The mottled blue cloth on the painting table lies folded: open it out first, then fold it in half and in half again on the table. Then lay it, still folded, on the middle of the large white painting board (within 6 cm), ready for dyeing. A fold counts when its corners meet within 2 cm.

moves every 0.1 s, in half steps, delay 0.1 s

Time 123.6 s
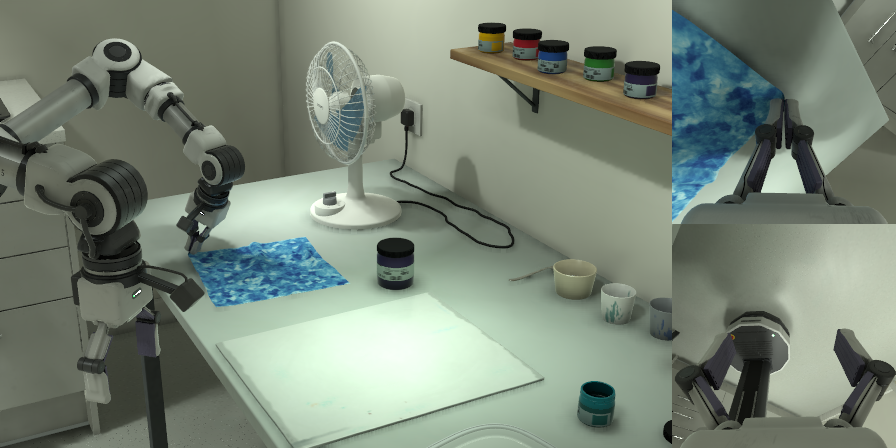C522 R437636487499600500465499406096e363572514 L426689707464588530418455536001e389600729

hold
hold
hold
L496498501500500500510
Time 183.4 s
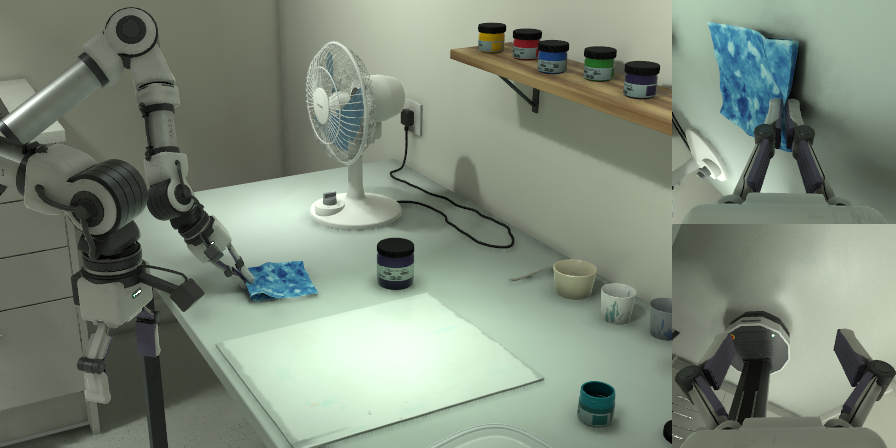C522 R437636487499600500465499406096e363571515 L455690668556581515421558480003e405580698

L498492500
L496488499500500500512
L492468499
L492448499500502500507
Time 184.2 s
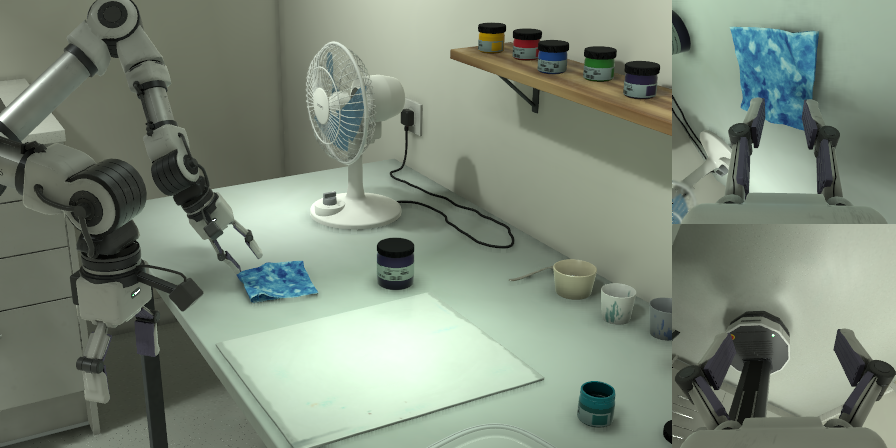C522 R437636487500600500465499406096e363571515 L457679669551585512415552489043e396575705

L561472511510542534500
L559476510510544534500
L557482502509546530506
L554490491506554523500
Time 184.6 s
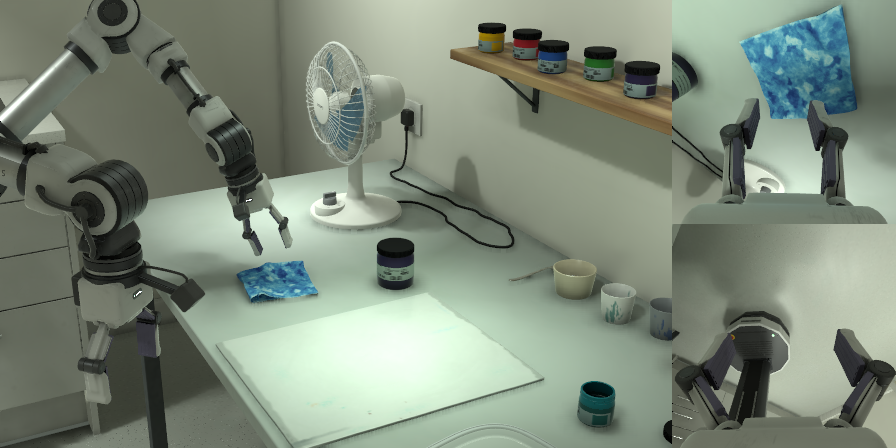C522 R437637487499600499465499406096e363572515 L470673672529595506406528519050e399572697

L550498482505562519505
L543506477503564515500
L539510474503564515505
L539510474503564515500
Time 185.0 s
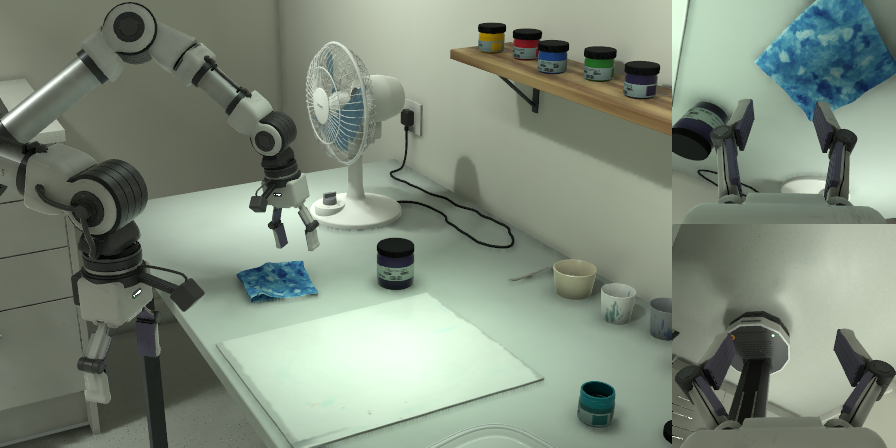C522 R437636487500600499465499406096e363571515 L482673669515599501419512558061e409576685

L541512477503564515505
L542514479504564513500
L546520484502556511500
L550530493501536506500
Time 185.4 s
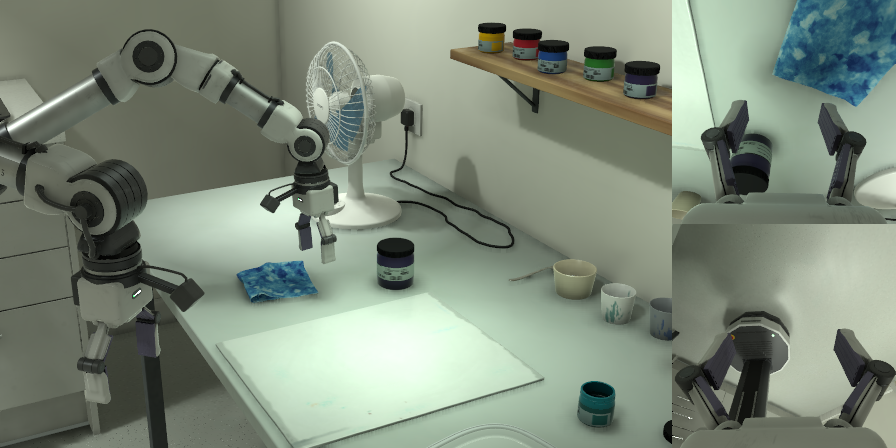C522 R437636487500600499465499406096e363571515 L491676664503600499454502589071e419586672

L545532500501518504500
L524518500
hold
hold
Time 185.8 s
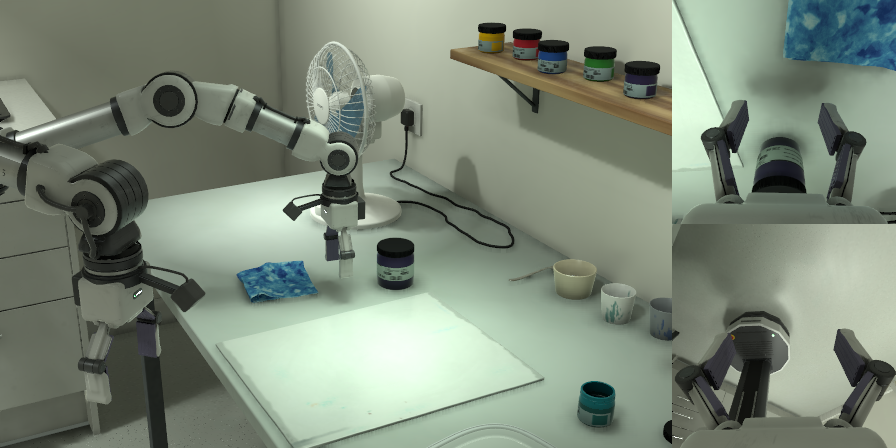C522 R437637487499600499465499406096e363571515 L501682663498600500470500595071e426601665

hold
hold
hold
L498500502
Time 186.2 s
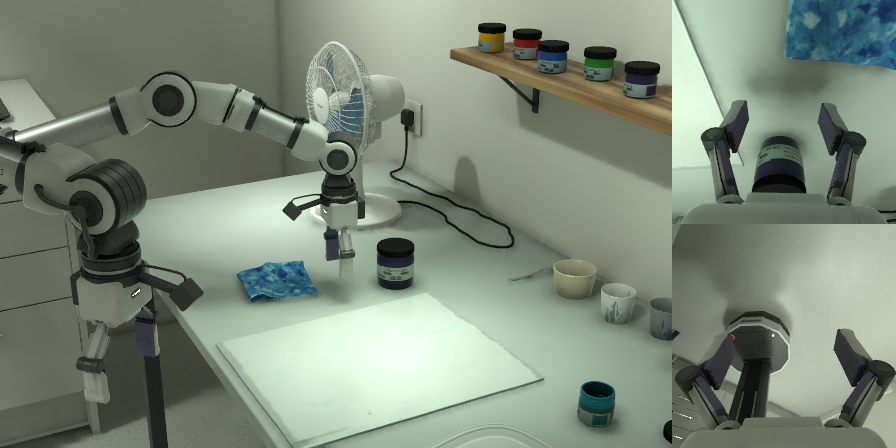C522 R437636487500600500465499406096e363571515 L501682663499600500470500595071e426600665

hold
hold
hold
L471494505500476498495
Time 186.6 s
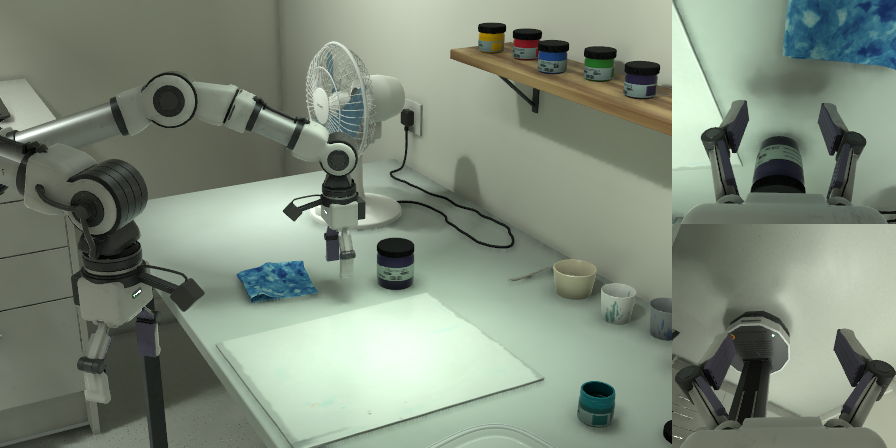C522 R437636487499600500465499406096e363571515 L501682663499600500470500595071e426600665

L445490511500452498490
L433484513500442500500
L432484515500442500495
L436486515500442500500
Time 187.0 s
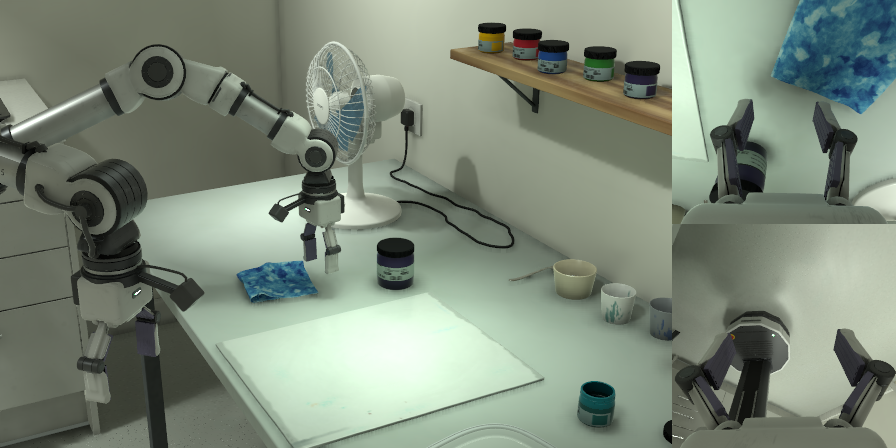C522 R437636487499600500465499406096e363571515 L492681665500600500444500583061e421590671

L436486515500442502494
L435486513502442502500
L435486513502440500495
L434486515502440500500
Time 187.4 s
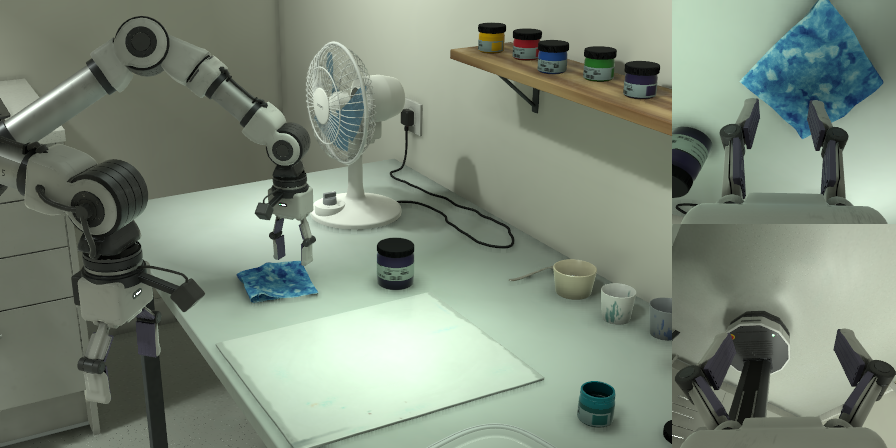C522 R437636487499600500465499406096e363571515 L477678668501600500412501548047e413580681

L434486515500442502495
L436486515500442502500
L436488515502442502495
L434488515502442502500
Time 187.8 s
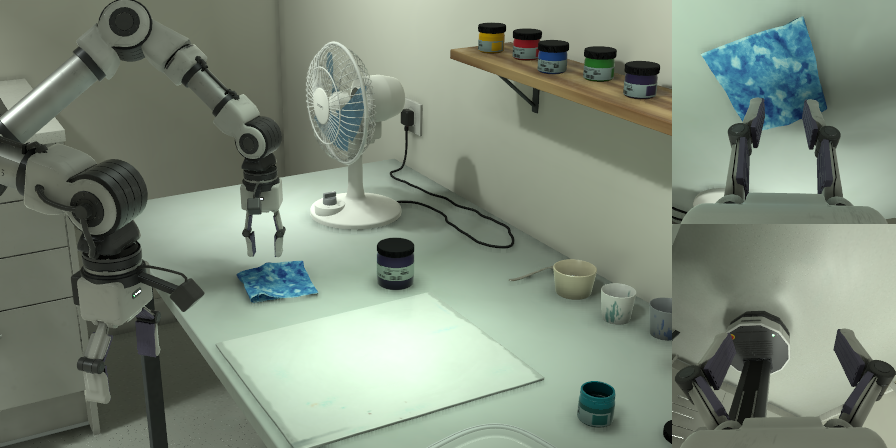C522 R437636487499600500465499406096e363571515 L464676671501600500400501507036e404575693

L439488514502446502500
L461490512502464502500
L485496505
hold
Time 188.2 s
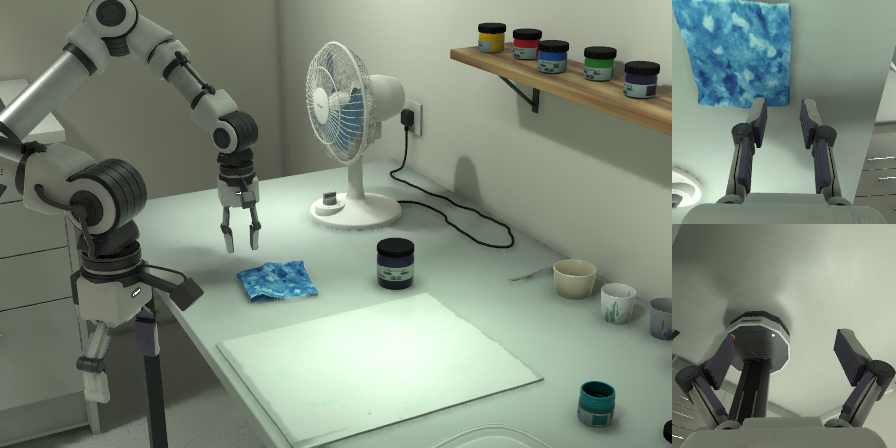C522 R437636487499600500465499406096e363572515 L454674674501600500403501475034e396574704

R498500498
L498500498500500500500
L503522484
L509546473
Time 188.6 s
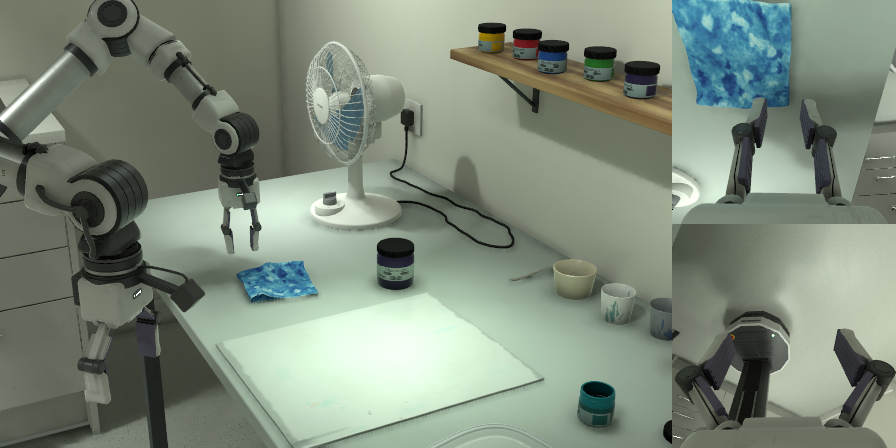C522 R437636487499600500465499406096e363572515 L454675673500600500403500475034e397574704

L510552475
L507550485
L501544494
L498540498
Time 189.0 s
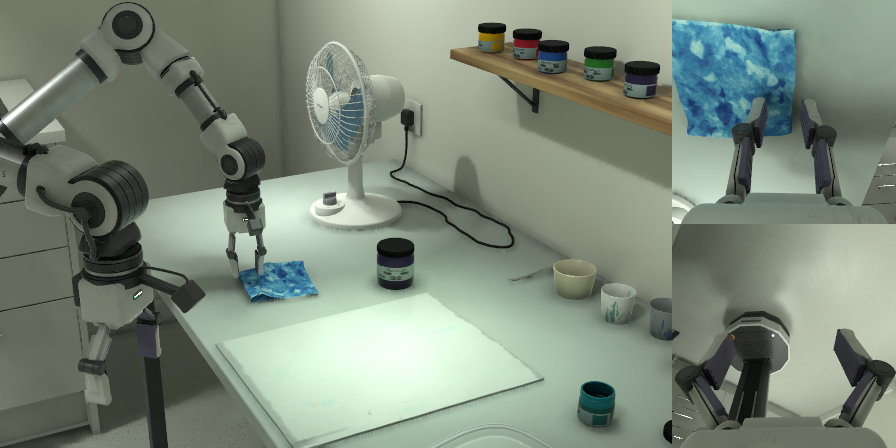C522 R437637487499600500465499406096e363572515 L456687669499600501403500475034e405577695

L496522499
L496506499
hold
hold
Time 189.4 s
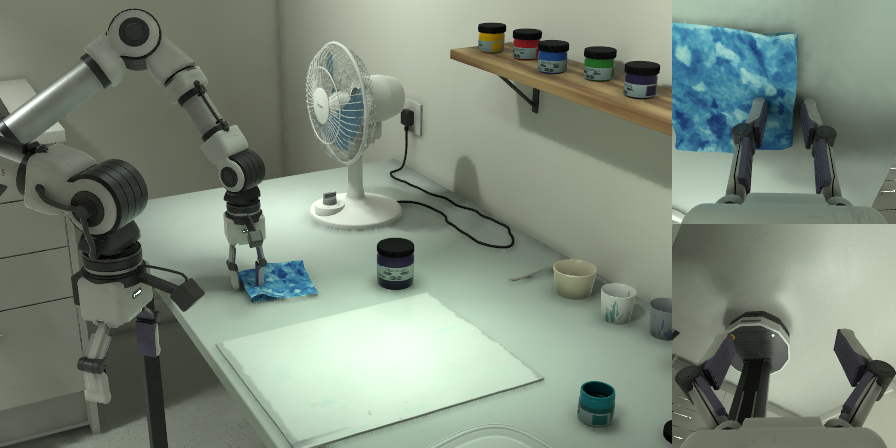C522 R437636487499600500465499406096e363571515 L456691669500600501403500475034e407580694

hold
L498498500
hold
L498500500
L498502500
L498502500
L498500498500500500494
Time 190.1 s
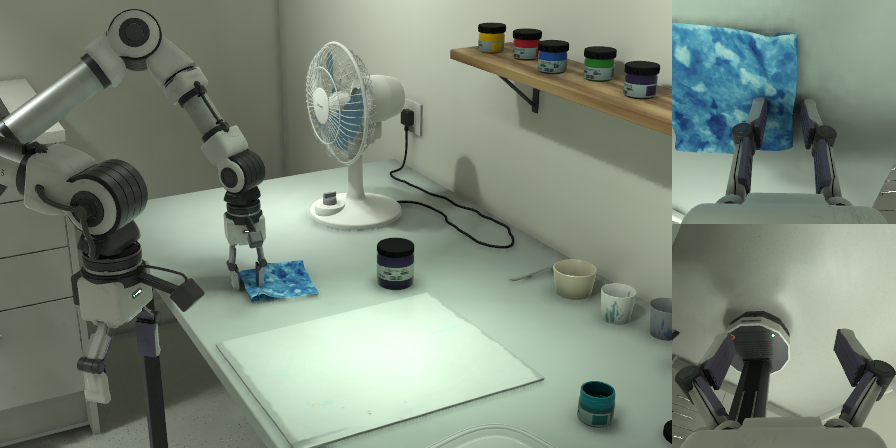C522 R437636487499600500465499406096e363571515 L456691669500600500403500475034e408580694

hold
L496498497500500500488
L496498497
L497500495500500500494
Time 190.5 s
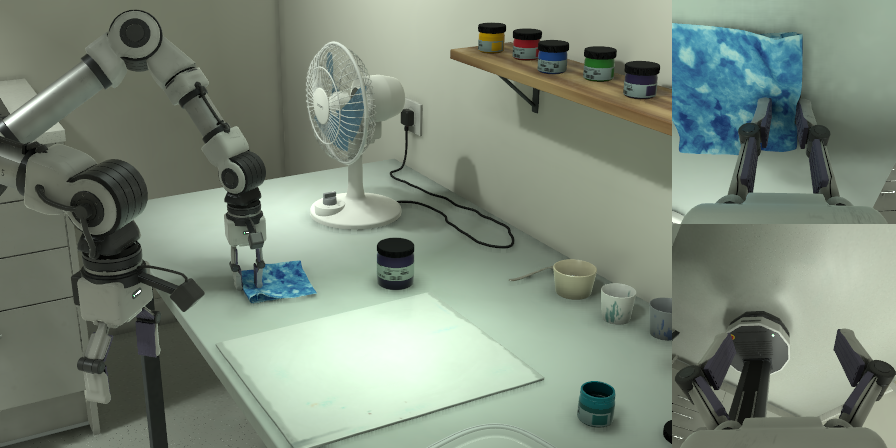C522 R437636487499600500465499406096e363571515 L457692669500600500403500475022e408580694

L499502496
L498502498500500500494
L498502498
L496500497500500500495
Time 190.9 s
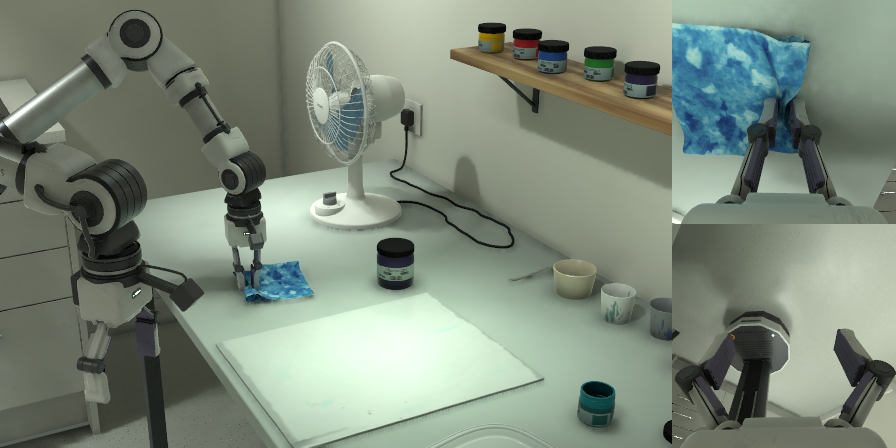C522 R437636487500600500465499406096e363571515 L457692668500600500403500475010e408580693

L497502495500500500495
hold
hold
L498502498
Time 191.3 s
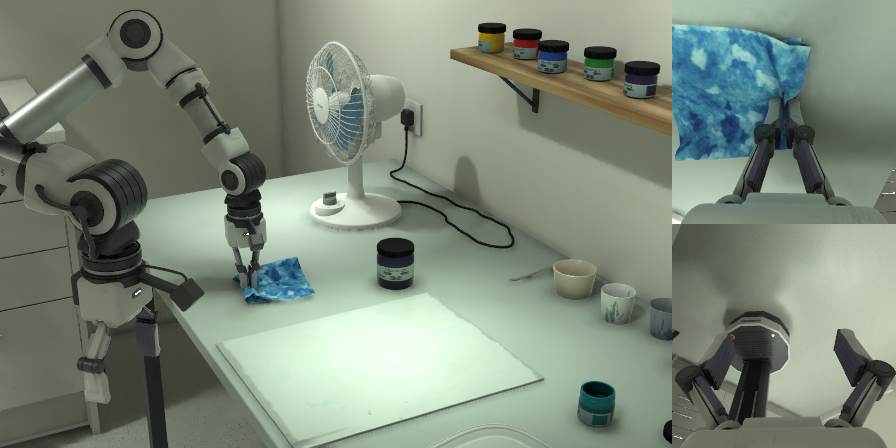C522 R437636487499600500465499406096e363571515 L457692667500600500403500475003e409580692

hold
hold
hold
L504474501
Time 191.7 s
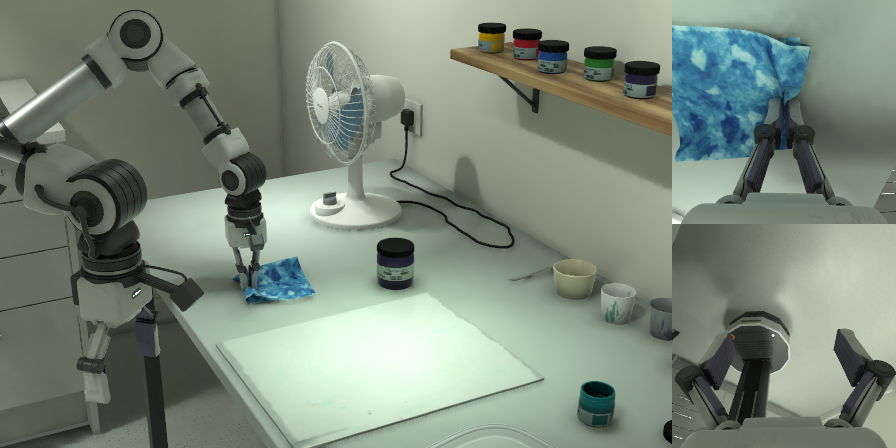C522 R437636487499600500465499406096e363572515 L457692667500600500403500475003e409580691

L514446502
L519430505498500500500
L519430505498498500500
L523432506500488500500
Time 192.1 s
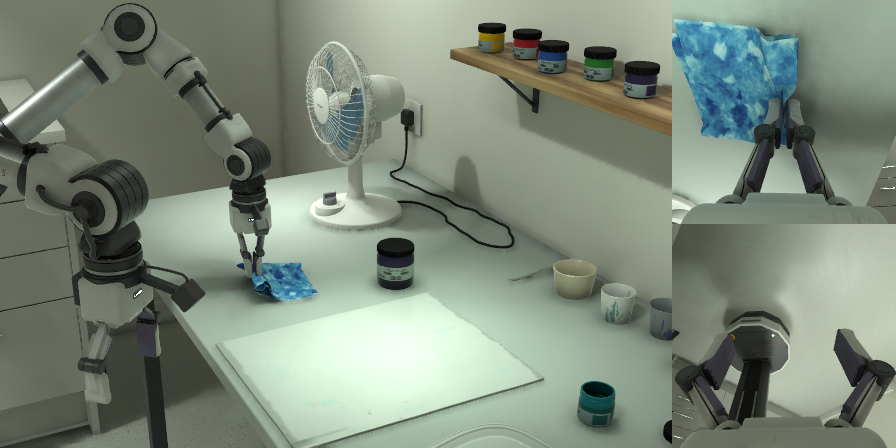C522 R437636487499600500465499406096e363571515 L460683668500600500403500475003e406576692

L529430507500478500500
L535432508500466500500
L537434507500458500500
L536442502500456502500
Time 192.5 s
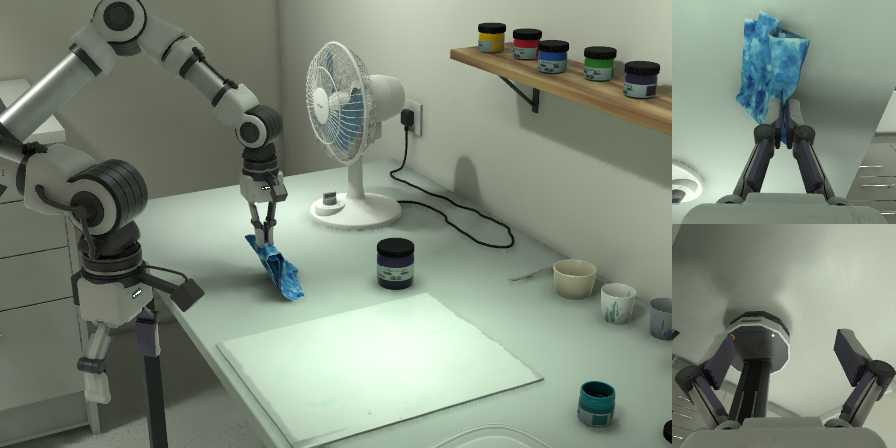C522 R437636487499600500465499406096e363571515 L466669670500600499408500461003e403572691

L533450498498456502500
L525466486491458505500
L519482475483460505500
L514494468479460504500
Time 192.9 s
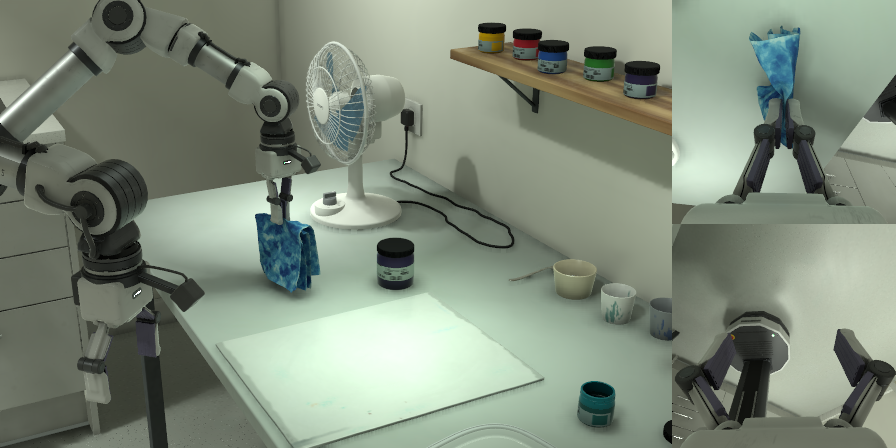C522 R437636487499600500465499406096e363571515 L474658669499600496425496433003e404571687

L512498464479460504500
L511498461479460506500
L509498459479460506500
L511498461479460504500
